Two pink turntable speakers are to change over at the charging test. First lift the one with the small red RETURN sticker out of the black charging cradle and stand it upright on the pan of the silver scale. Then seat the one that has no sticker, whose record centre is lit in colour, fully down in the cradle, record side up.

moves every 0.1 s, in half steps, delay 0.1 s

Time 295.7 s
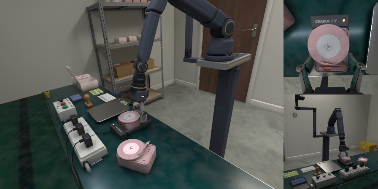C524 R486592396482598487440500580085e526470418

hold
hold
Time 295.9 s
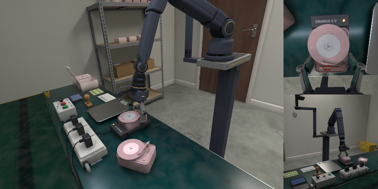C524 R486592396482598487440500580085e526470418

hold
R501488498
R503474500
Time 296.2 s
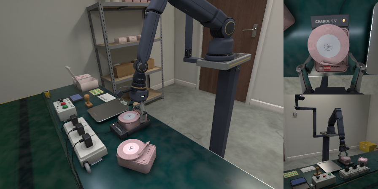C524 R486592396482598487440500580085e526470418

R502462501
R502456501
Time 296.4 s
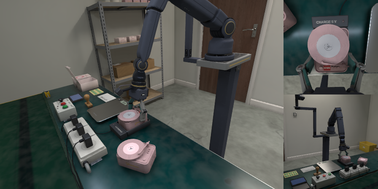C524 R487589396482598487440500580085e527467418

R500458500
R500468500
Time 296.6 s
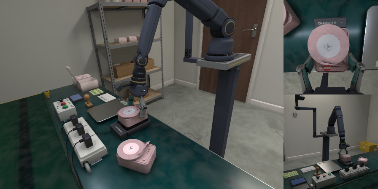C524 R487585396482598487440500580085e530464419

R500484500
R500494500
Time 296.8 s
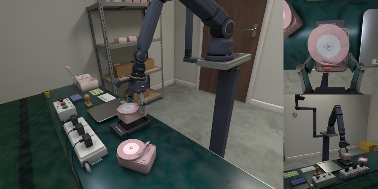C524 R487581396482598487440500580085e531461420

hold
hold
